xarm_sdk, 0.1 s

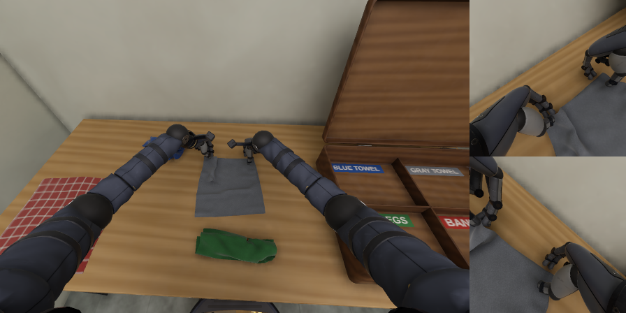R 664 -58 22, -5 6 -100, 100 9 -4, 30, tips 15 24 125, 24 69 125, 6 70 125, -10 40 66, -22 39 59. L 657 109 48, -11 -21 -97, -98 18 7, 0, tips 16 -41 123, 24 -54 125, 6 -54 124, -10 -43 56, -22 -41 51. Base. Head 0 50. Camera 127 0 671, 64 0 -77, 0 -100 0
right.set_servo_cartesian([664.3, -58.0, 22.4, -177.7, -3.7, 95.0])
right.set_gripper_position(267)
right.move_thumb(15.3, 24.2, 124.5)
right.move_index(23.7, 69.0, 125.2)
right.move_middle(6.3, 69.6, 125.0)
right.move_ring(-10.2, 40.4, 65.6)
right.move_little(-21.7, 39.0, 59.3)
left.set_servo_cartesian([656.6, 109.2, 47.8, 175.9, -13.3, -99.6])
left.set_gripper_position(0)
left.move_thumb(16.2, -41.5, 122.8)
left.move_index(23.9, -54.3, 124.9)
left.move_middle(6.5, -53.9, 124.2)
left.move_ring(-10.1, -42.9, 56.0)
left.move_little(-22.2, -41.3, 51.1)
base.move(0.0, 0.0, 0.0)
head.move(0.0, 50.0)

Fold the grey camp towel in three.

right.set_servo_cartesian([664.6, -57.2, 14.7, -177.8, -3.6, 95.1])
right.set_gripper_position(265)
right.move_index(23.9, 69.1, 125.0)
right.move_middle(6.3, 69.7, 125.0)
right.move_ring(-10.2, 40.5, 65.5)
right.move_little(-21.5, 38.9, 59.3)
left.set_servo_cartesian([656.6, 109.0, 47.7, 175.9, -13.3, -99.6])
left.move_thumb(15.9, -49.7, 119.7)
left.move_index(22.0, -50.2, 123.7)
left.move_middle(6.0, -50.5, 122.8)
left.move_ring(-10.1, -43.0, 55.7)
left.move_little(-21.9, -41.3, 51.2)
base.move(-0.1, 0.0, 0.0)
head.move(0.0, 50.1)
